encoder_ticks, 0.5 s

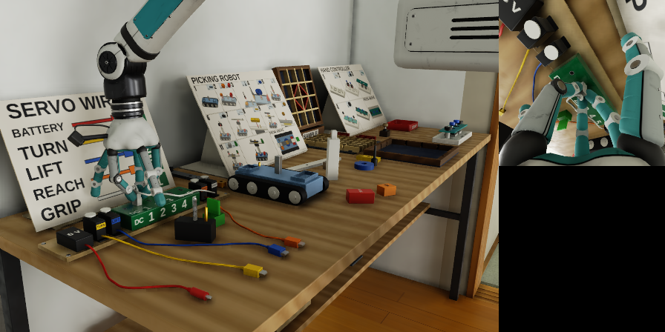R joints -26 77 53 2 54 99, 661 296 63, -8 -1 -100, 28 -96 -1, 7, tips 0 -11 146, 89 -29 145, 6 10 147, -6 10 146, -100 -33 140. Torso joints 798. Base. Camera -129 661 342, 75 -61 -26, -64 -77 0
1756,2926,2651,2068,2665,3170,7,0,-11,146,89,-29,145,6,10,147,-6,10,146,-100,-33,140,798,0,0,2048

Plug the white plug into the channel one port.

1756,2926,2652,2066,2663,3170,31,0,-24,146,113,-36,130,15,20,147,-15,19,147,-111,-36,131,799,0,0,2048
